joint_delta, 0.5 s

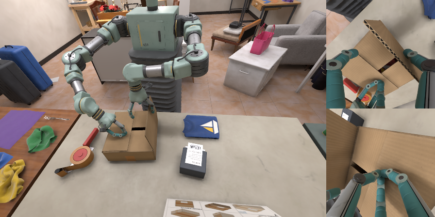R joints 78 29 -104 70 -67 52 -83, 577 -58 923, 1 64 -77, -1 -77 -64, 0, tips 0 -5 146, 5 4 147, -5 4 146. L joints 86 15 -96 100 -127 101 144, 455 12 990, 0 0 -100, 0 100 0, 111, tips 0 64 147, 55 -31 147, -55 -32 147. Torso joints 468. Base. Camera 965 300 1561, -67 -21 -71, -23 97 -7

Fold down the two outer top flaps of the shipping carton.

R498499500498500501498540t500527480i468480469m531481470 L476475493473484483507496t500494500i500499500m500500500 B500500500
